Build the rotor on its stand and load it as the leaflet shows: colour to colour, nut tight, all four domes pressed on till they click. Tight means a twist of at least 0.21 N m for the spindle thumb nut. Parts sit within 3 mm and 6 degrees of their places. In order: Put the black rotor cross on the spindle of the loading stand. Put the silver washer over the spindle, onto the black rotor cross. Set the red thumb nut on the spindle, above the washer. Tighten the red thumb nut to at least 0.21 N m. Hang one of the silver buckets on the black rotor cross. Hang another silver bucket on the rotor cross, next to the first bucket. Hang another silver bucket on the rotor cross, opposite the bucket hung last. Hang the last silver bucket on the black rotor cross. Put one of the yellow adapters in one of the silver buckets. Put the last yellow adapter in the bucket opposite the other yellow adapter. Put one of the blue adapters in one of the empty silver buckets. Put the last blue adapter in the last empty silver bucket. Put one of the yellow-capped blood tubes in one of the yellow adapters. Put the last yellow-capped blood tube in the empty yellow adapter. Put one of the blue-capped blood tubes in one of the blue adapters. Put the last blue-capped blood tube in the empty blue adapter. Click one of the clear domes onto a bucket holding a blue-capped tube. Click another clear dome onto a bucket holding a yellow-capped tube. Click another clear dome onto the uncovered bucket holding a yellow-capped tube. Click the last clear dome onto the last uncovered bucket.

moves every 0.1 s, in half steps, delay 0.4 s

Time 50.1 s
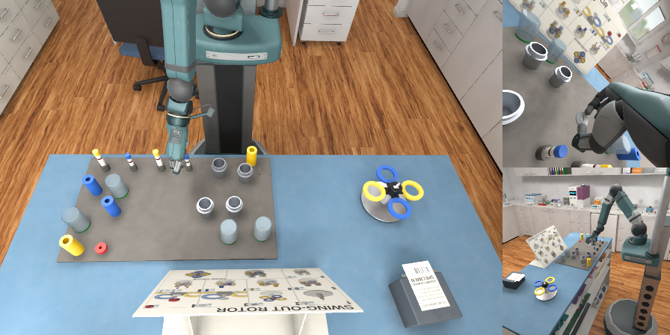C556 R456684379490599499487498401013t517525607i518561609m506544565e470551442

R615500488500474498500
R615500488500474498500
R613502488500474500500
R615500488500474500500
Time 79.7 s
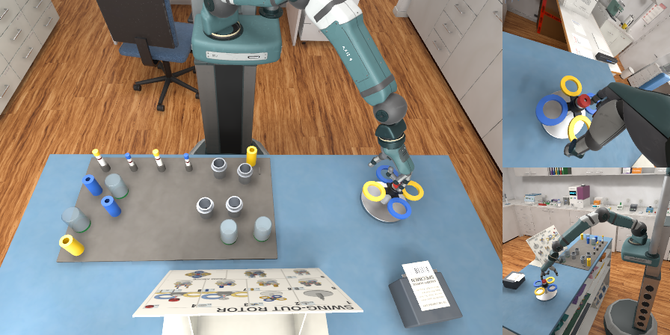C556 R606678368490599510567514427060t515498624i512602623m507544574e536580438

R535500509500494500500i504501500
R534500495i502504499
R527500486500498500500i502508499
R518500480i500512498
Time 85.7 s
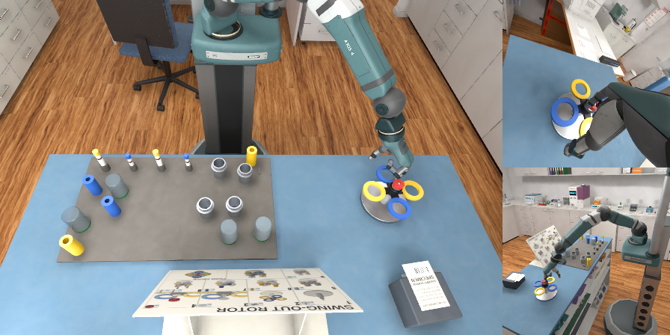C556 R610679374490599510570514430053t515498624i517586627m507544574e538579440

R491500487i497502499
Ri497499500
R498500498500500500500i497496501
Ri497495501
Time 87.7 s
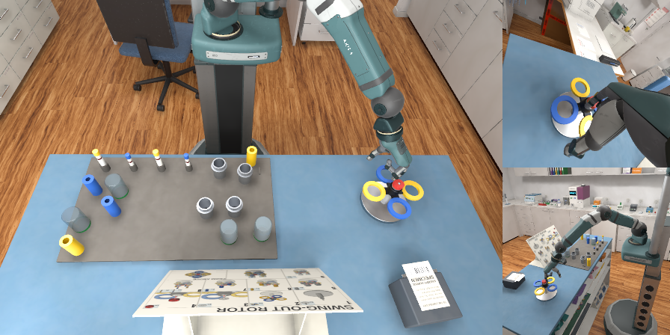C556 R609679374490599510570514430053t515498624i516587627m507544574e538578440

R488500477i498508498
hold
Ri497499500
Ri497497501
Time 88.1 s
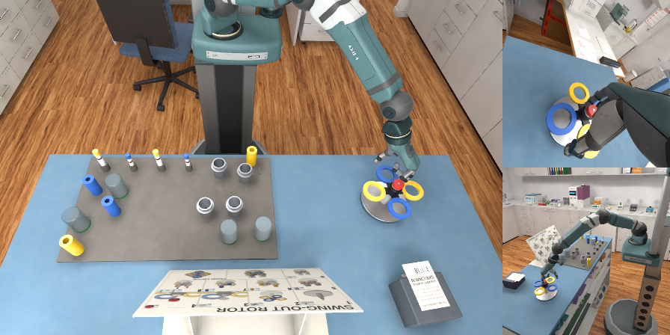C556 R613679371490599510570514430057t515498624i519594626m507544574e539583439

Ri497495501
R492498497500502500500i498494501
R485500493i499494501
R480500496500504500500i500493502
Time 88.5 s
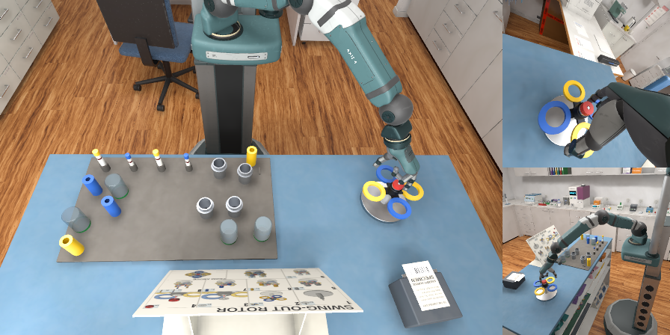C556 R611679368490599510569514429061t515498624i516603624m507544574e539584438

R476500502i500492502
R477500512i501491502
R480500522i502490502
R487500529500498500500i503489502
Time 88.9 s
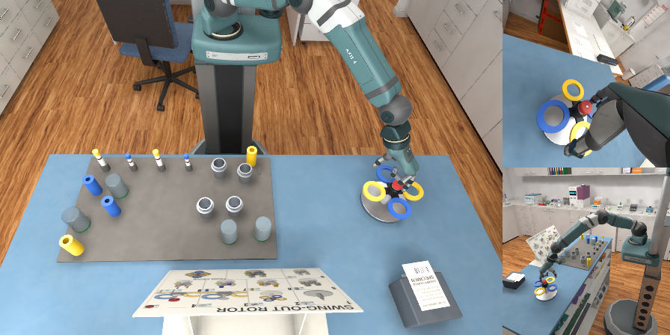C556 R610679367490599510569514429060t515498624i514602624m507544574e538583437

R497500528i504490502
R500502524
R489502517i502502500
R487488507498498500500i500505499
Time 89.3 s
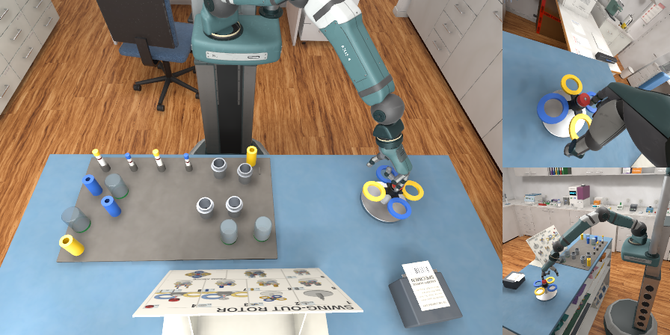C556 R606679369491599510567514427059t515498624i512599624m507544574e536579438

R494468501496494500500i499506499
R511464493492486503500
R523480486486478503500
R528494481482474504500
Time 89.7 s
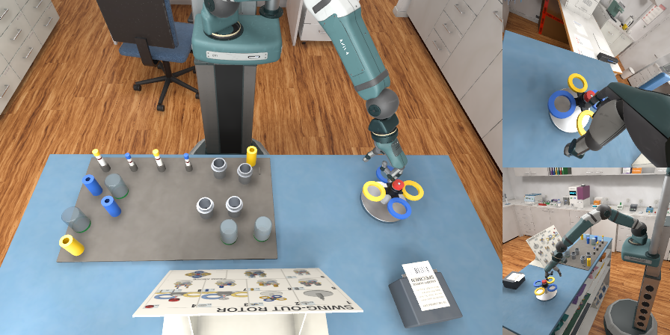C556 R604679373491599510568514428055t515498624i516590626m507544574e535575440

R530500481480474504500
R530500481480474502500
R528500481480474502500
R528500481480474504500
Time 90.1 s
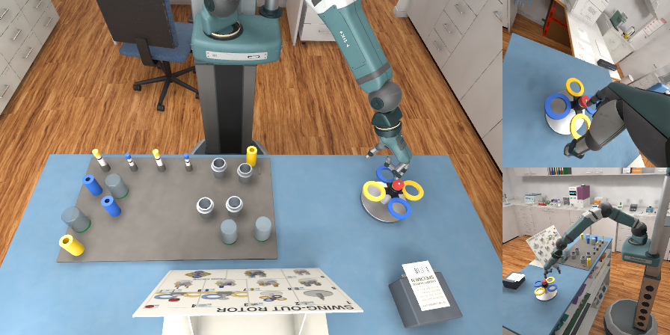C556 R605673372489599502575510434057t515498624i515596625m507544574e535573441

R528498481478476504500
R525500486480478504500
R519500490484484501500
R511500493490490501500
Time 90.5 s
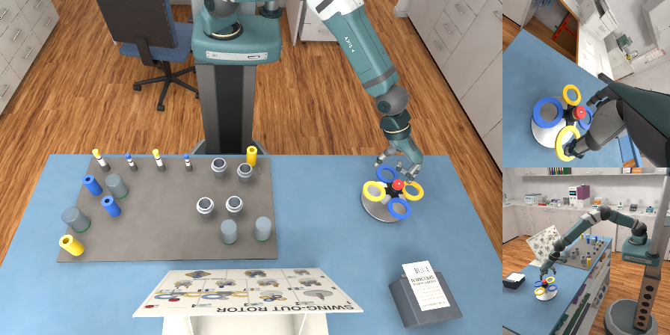C556 R612674367487598486586504449057t515498624i515596625m507544574e537577440

hold
hold
R500500500
hold
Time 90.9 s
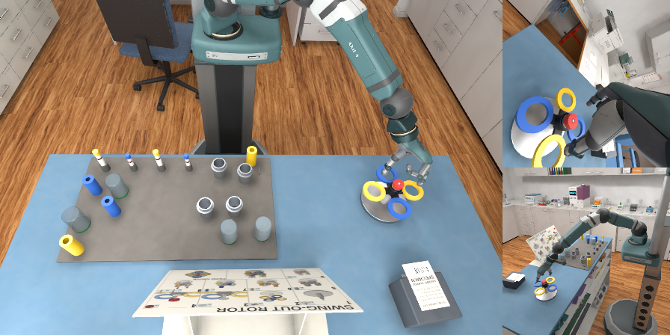C556 R617673363488595470593500464057t515498624i515596625m507544574e539581440

hold
Rt500499500m500500501
Rt500497500i502503500m499501511
Rt500494500i504507500m498510532
Rt500493499i505508499m498538546
Rt501494499i504506499m499559536
Rm500543517
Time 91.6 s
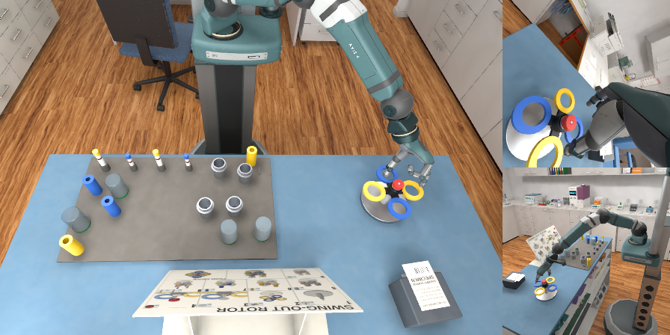C556 R618673362488594468594500465058t515497624i515596625m507543575e540581440

Rm500525501
Rm500511500
Rm500508500
Rt500511501i500488501m500488500
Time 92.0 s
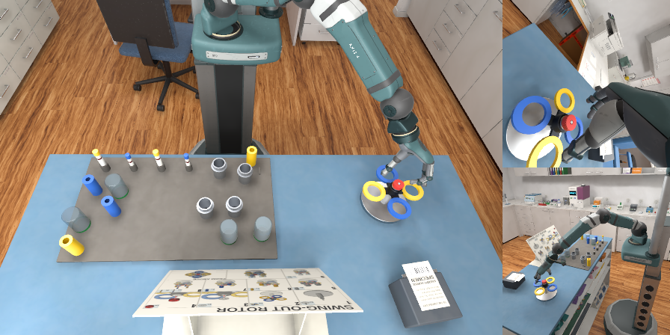C556 R618673362488594468594500465086t515490624i520603625m504578623e540581440

Rm500489499
Rt499514500i500487500m500489499
Rt499512500i500489500m500488500
Rt500513500i500488500m500488500
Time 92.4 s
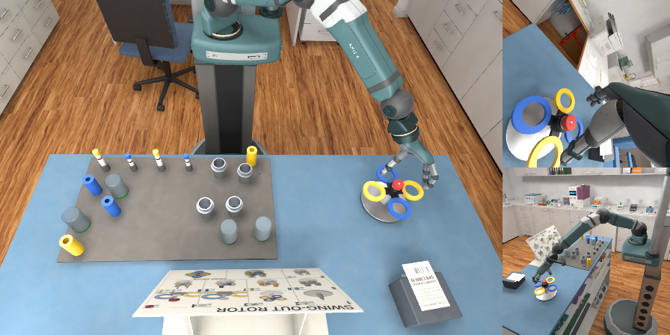C556 R618673362488594468594500465096t516488623i521606624m504605626e540581440

Rt500513500i500488500m500488500
Rt500503500i500499500m499500500
Rt500507500i500497500m500499500
Rt500503500i500496500m500496500
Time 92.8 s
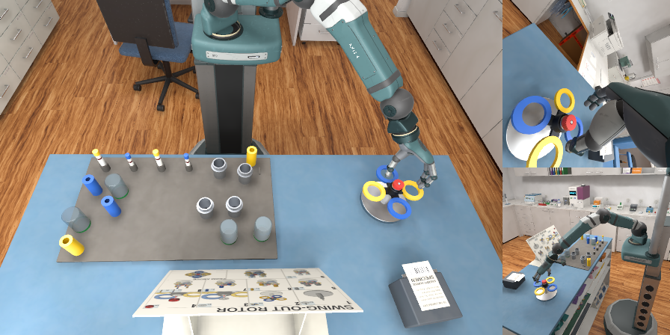C556 R618673362488594468594500465071t515504624i521589625m504590625e540581440

Rm500495500
Rt500499500i500499500m500500501
Rt500506500i500497500m500499500
R500510500t500499500i501500500
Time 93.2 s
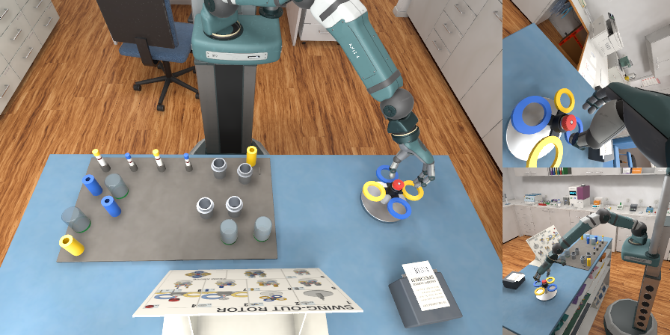C556 R618673362488594468594500465053t515514624i521581625m504582625e540581440

R500526500t500504499i500496499m500497499
R500536500t500498500i500501500
R500536500t500499500m500499500
R500524500
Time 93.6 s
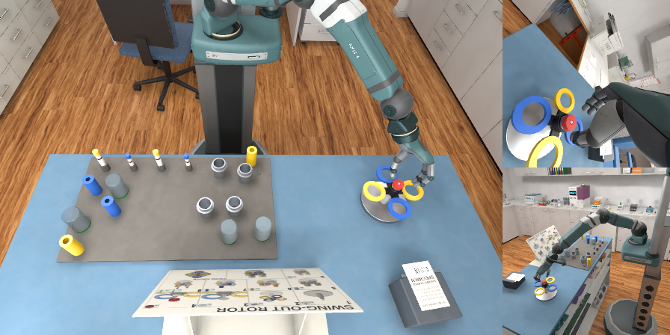C556 R618673362488594468594500465046t515517624i521576625m504579626e540581440

hold
hold
hold
hold
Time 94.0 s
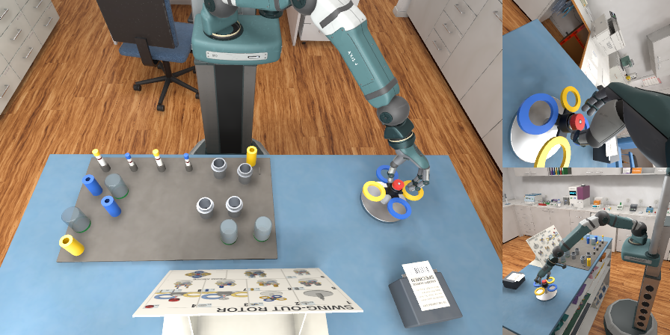C556 R618680362488594469594500465043t515518624i521576625m504576625e541585439

Rt500505500i500495500m500495500
hold
Ri500495500m500495500
Rt500504500i500495500m500495500
Ri500495500m500495500
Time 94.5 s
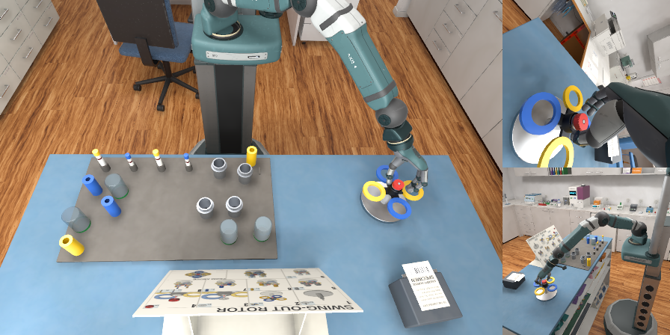C556 R618681362489594468594500465044t515518624i521576625m504576625e541586439

Rt500504500i500495500m500495500
Rt500499500i500495500m500495500
R500500500t500498500i500495500m500495500
Ri500499500m500495500
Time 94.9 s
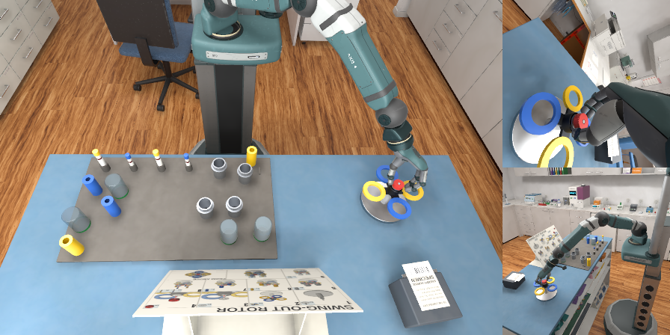C556 R618681362489594468594500465031t515523624i521569625m504569625e541586439

Rm500495500
R498500500502502500500m500495500
R498500498510512497500t501513498i500491498m500497499
R498500496517522492500t502522494i499485495m500494496
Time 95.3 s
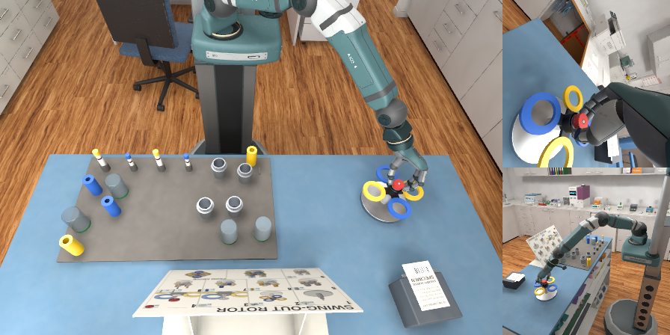C556 R618681362489594468594500465027t515522624i521564626m504563625e541586439

R498500496519526490500t503530490i499480492m501491495
R498498496519528490500t503524493i499484494m501492496
R498498496519528488500t503523493
R498498496517530488500t504525493i499483494
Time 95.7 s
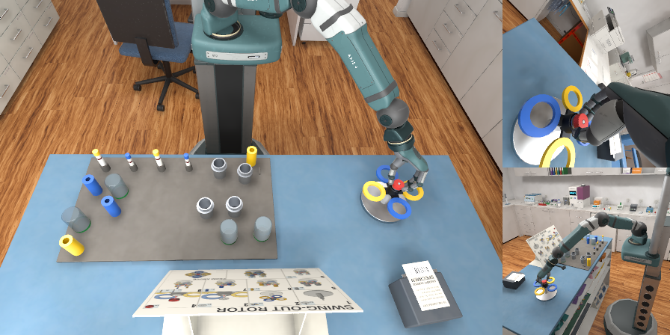C556 R618681362489596474592500460023t515524624i521563625m504561626e541586438

R496498496517530486500t504523493i500484494
R496500498517530486500t504525492i500483494
R496500498515528487500
R496500498515528485500t506528490i498481492m500491496
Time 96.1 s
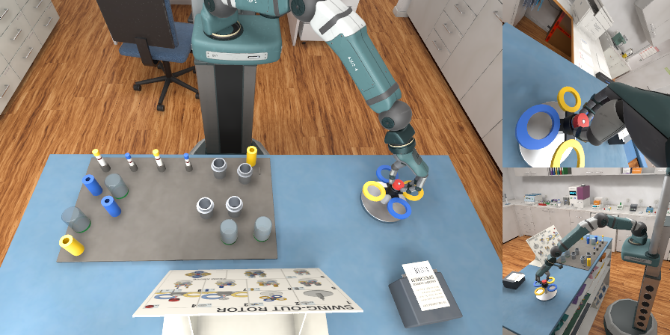C556 R618681362493599490581500441022t514525624i521563625m504561625e541588437

R496498498513530483500t507531489i498479492m500489496
R496498500513530483500t508532488i498478491
R498500500512528481500
R498500500511526483500t509531488i496478490
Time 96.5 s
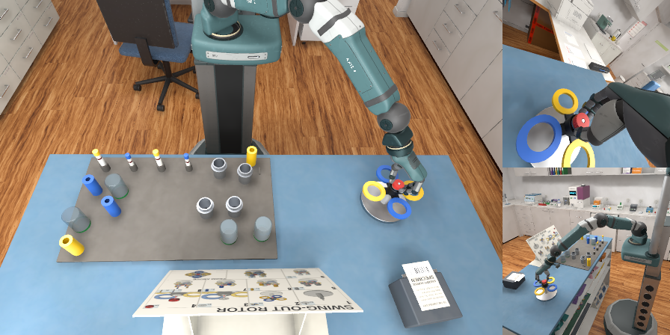C556 R617681362502600502566500425021t512526624i522562625m504561625e540588436

R500498502507516489500
R500500502502506496500
Rt511532488i499477490
R502500502
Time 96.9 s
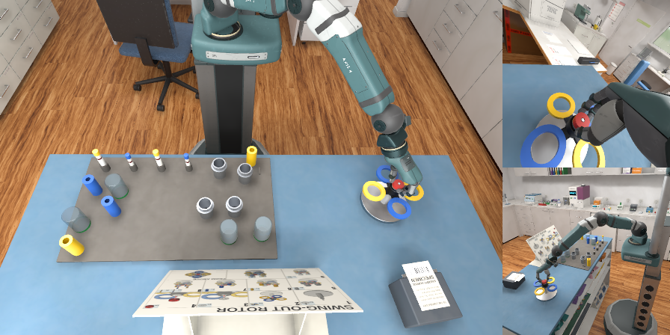C556 R617681361517598509548500412020t511527623i524562625m504560625e539587436

R502500502500500500500
Rt506525492i501482493m501494497
Rt501509498i501494498m500498499
R504500504498498502500t499499500i500501500m500502500
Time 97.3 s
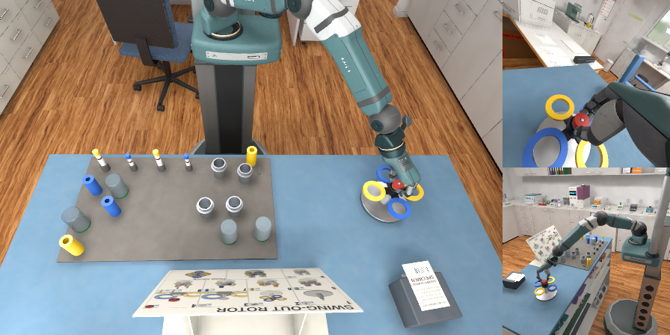C556 R617681361521597510544500410020t513526624i519563625m503560625e538586436

R506498503495488509500t499497500i499503500m500503500
R506498503491476515500t500495500i499504500m500505501
R504500504488472519500t501489499i501513499m501515500
R502500502487470517500t501492500i502510500m501517500
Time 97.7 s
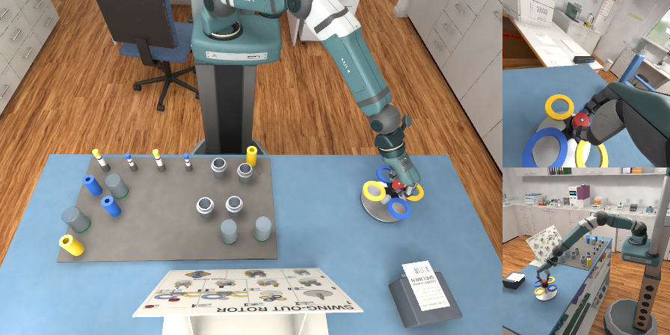C556 R617681361521597510544500410022t514525624i519564625m503560624e538586436

R502500502487470517500t501497500m501510500
R504500504487470515500m500502500
R504500504485472513500t501502500i501500500
R502498504485472513500
